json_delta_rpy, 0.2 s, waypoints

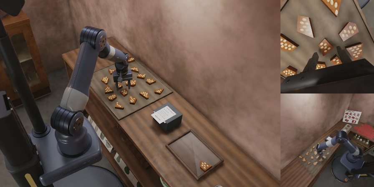R 460 285 48, 0 0 -100, -96 29 0, 60. Base. Camera -22 -787 1130, 35 63 -69, 87 -49 0

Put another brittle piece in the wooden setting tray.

{"arm": {"position": {"x": -1.0, "y": -1.7, "z": -12.0}}, "base": {"forward": 0.0, "left": 0.2, "turn_left": 0.0}}
